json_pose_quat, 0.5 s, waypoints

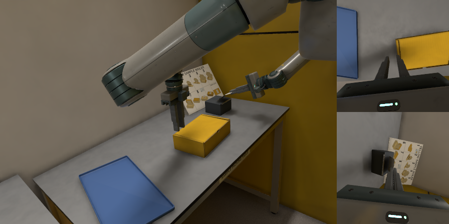R 635 -330 139, 92 8 -38, 38 3 93, 0. L 556 152 142, -1 0 -100, 20 -98 0, 27. Base. Camera -135 725 584, 74 -56 -38, -64 -76 -12
{"right": {"position": [0.635, -0.330, 0.139], "rotation": [0.378, 0.562, 0.611, 0.410], "gripper": 0.000}, "left": {"position": [0.556, 0.152, 0.142], "rotation": [0.000, -0.995, -0.099, 0.003], "gripper": 0.027}, "base": [0.000, 0.000, 0.000]}

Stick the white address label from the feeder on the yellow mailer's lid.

{"right": {"position": [0.567, -0.142, 0.163], "rotation": [0.360, 0.535, 0.633, 0.428]}}
